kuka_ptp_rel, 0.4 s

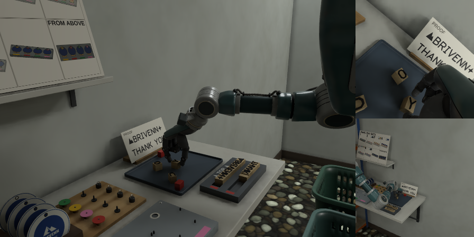R joints 3 44 -13 100 28 -57 26, 512 -314 30, 0 0 -100, 100 -8 0, 18, tips 15 24 124, 15 69 125, 6 43 74, -10 40 66, -21 39 59. Torso joints 780. Base. Camera 87 390 412, 49 -83 -29, -87 -50 -3

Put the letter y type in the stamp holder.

GRIP(7.8)
SET_thumb({thumb_x -0.4, thumb_y 2.8, thumb_z 0.0})
SET_index({index_x 0.1, index_y -4.9, index_z 0.1})
